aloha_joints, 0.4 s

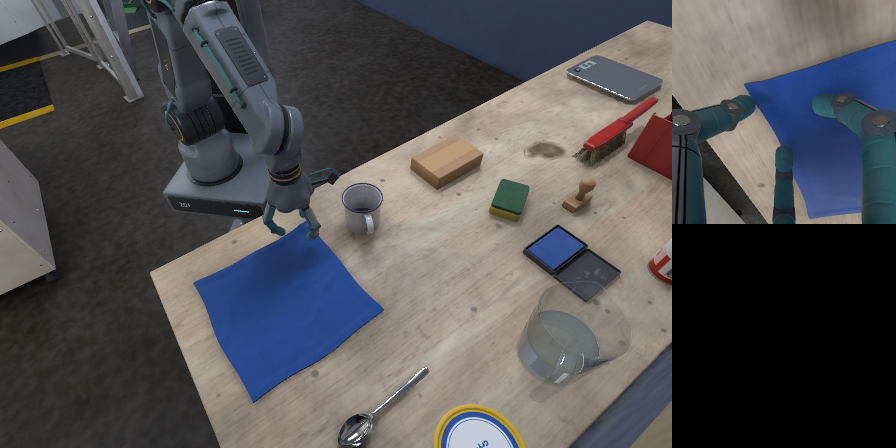R joints -52 20 112 -14 57 38, 317 337 42, -2 0 -100, 100 -4 -2, 57, tips 0 -36 146, 32 18 147, -32 19 147. Torso joints 455. Camera 810 558 662, -62 -17 -76, -19 98 -6
[-0.906, 0.349, 1.957, -0.238, 0.989, 0.665, 0.40, 0.000, -0.036, 0.146, 0.032, 0.018, 0.147, -0.032, 0.019, 0.147, 0.455]

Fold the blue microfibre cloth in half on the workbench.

[-0.934, 0.373, 2.006, -0.238, 0.887, 0.704, 0.41, 0.000, -0.036, 0.147, 0.032, 0.018, 0.147, -0.032, 0.019, 0.147, 0.455]
